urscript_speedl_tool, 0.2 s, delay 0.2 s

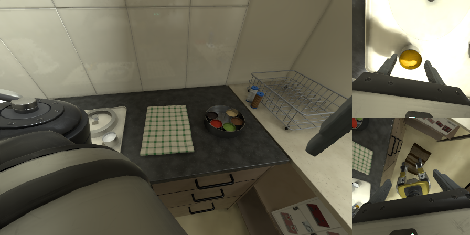R 203 124 47, 0 100 0, 70 0 -72, 110. L -611 448 309, 0 100 0, 95 0 30, 72. Base. Head 46 43. Camera 1363, 0 68 73, 100 0 0

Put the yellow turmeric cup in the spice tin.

speedl(in_tool([0.000, 0.000, 0.000, 0.00, 0.00, 0.00]), a=5) # right
rq_move(0) # right
speedl(in_tool([-0.001, -0.003, 0.003, 0.00, 0.00, 0.00]), a=5) # left
rq_move(102) # left
set_base([0.000, 0.000, 0.00])
set_head([0.00, 0.00])
